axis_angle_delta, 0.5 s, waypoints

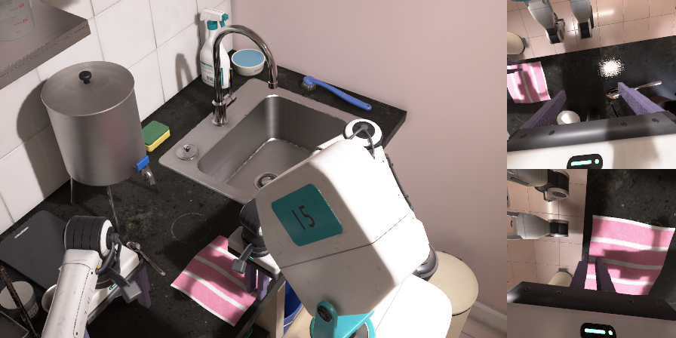R 350 -176 833, 3 0 -100, 100 -5 3, 19. L 440 139 1027, 0 0 -100, 0 100 0, 128. Camera -92 471 1971, 41 -60 -69, -83 -55 -1

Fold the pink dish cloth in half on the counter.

right position: 0.8 0.0 -0.3; rotation: -0.74 0.67 0.04 0.6; gripper: 0.8
left position: 0.0 0.0 0.0
